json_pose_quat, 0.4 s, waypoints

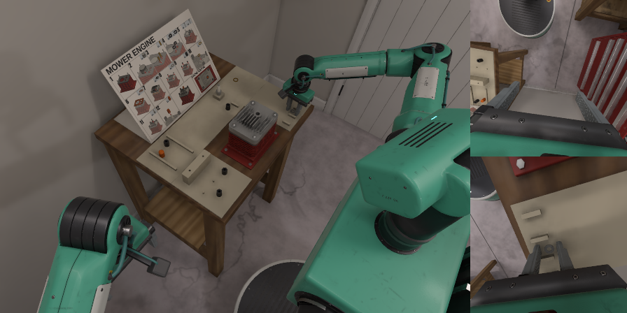R 459 -523 12, 0 0 -100, 100 -8 0, 30. L 419 298 330, 0 0 -100, 0 100 0, 110. Base. Camera 181 337 971, 29 -47 -83, -82 -58 4
{"right": {"position": [0.459, -0.523, 0.012], "rotation": [0.000, -0.736, -0.677, 0.000], "gripper": 0.030}, "left": {"position": [0.419, 0.298, 0.330], "rotation": [0.001, 0.000, -1.000, -0.001], "gripper": 0.110}, "base": [0.000, 0.000, 0.000]}

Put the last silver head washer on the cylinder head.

{"right": {"position": [0.459, -0.522, 0.010], "rotation": [0.001, -0.736, -0.677, 0.001], "gripper": 0.000}, "left": {"position": [0.420, 0.297, 0.330]}}
